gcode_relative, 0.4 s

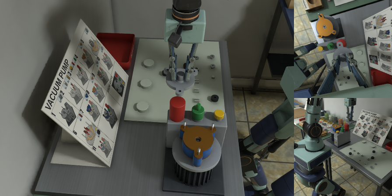R 466 -5 278, 0 0 -100, 98 -18 0, 23. Base. Camera 602 641 873, -4 -68 -73, -100 9 -2

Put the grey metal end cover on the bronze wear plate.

G91 G1 X-10.8 Y77.6 Z1.0 A0.0 B0.0 C0.0 S0.0
